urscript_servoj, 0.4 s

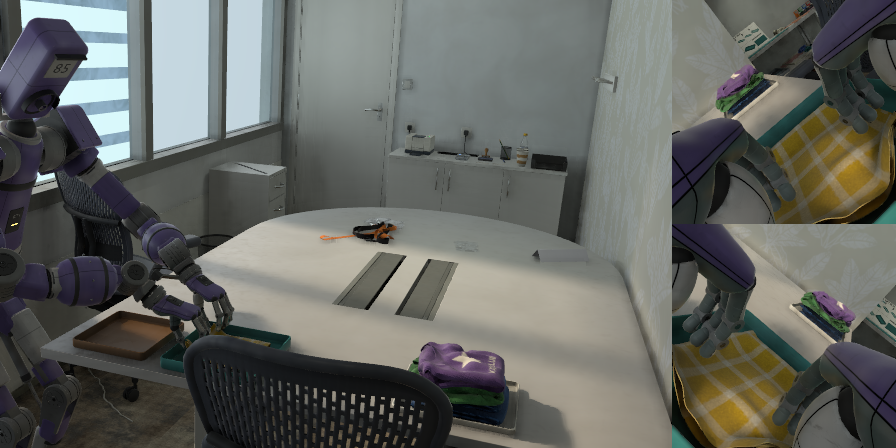R joints 69 27 -68 86 8 -50 58, 599 -48 45, 23 5 -97, 95 21 24, 23, tips 15 28 124, 21 66 126, 4 66 125, -13 66 122. L joints 59 25 -54 87 9 -50 44, 599 66 45, 23 -5 -97, -95 22 -24, 23, tips 15 -28 125, 21 -66 125, 4 -66 125, -13 -66 122. Torso joints 436. Base. Camera 1339 -1447 782, -26 93 -26, 96 28 6
servoj([1.1964, 0.4699, -1.1915, 1.5048, 0.1478, -0.8689, 1.0085]) # right
rq_move(194) # right
set_thumb([0.015, 0.028, 0.124]) # right
set_index([0.021, 0.066, 0.126]) # right
set_middle([0.004, 0.066, 0.125]) # right
set_ring([-0.013, 0.066, 0.122]) # right
servoj([1.0352, 0.4399, -0.9349, 1.5244, 0.1497, -0.8644, 0.7687]) # left
rq_move(193) # left
set_thumb([0.015, -0.028, 0.125]) # left
set_index([0.021, -0.066, 0.125]) # left
set_middle([0.004, -0.066, 0.125]) # left
set_ring([-0.013, -0.066, 0.122]) # left
set_torso([0.436])
set_base([0.000, 0.000, 0.0000])

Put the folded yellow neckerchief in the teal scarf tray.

servoj([1.2527, 0.4716, -1.1976, 1.5382, 0.2980, -0.9773, 0.9363]) # right
rq_move(192) # right
set_index([0.021, 0.065, 0.125]) # right
set_middle([0.004, 0.067, 0.126]) # right
set_ring([-0.013, 0.067, 0.122]) # right
servoj([1.0942, 0.4443, -0.9408, 1.5586, 0.2845, -1.0032, 0.7110]) # left
rq_move(192) # left
set_thumb([0.015, -0.027, 0.125]) # left
